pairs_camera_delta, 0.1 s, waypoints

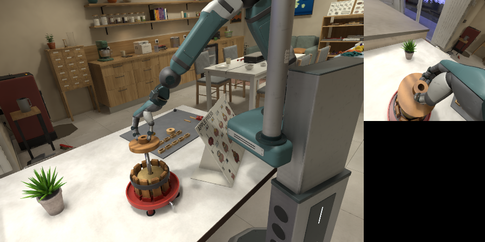R -142 58 795, 2 100 3, -86 0 51, 31, tips 15 22 124, 23 68 126, 6 69 125. Base. Camera 656, -9 -90 -42

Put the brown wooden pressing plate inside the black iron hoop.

position x=-1 y=+3 z=+2 rotation rx=+2.1 ry=-3.9 rz=-1.6 grip=-14 thumb thumb_x=+2 thumb_y=+19 thumb_z=-5 index index_x=-1 index_y=-11 index_z=-3 middle middle_x=+0 middle_y=-8 middle_z=-3 | base forward=+0 left=+0 turn_left=+0.1
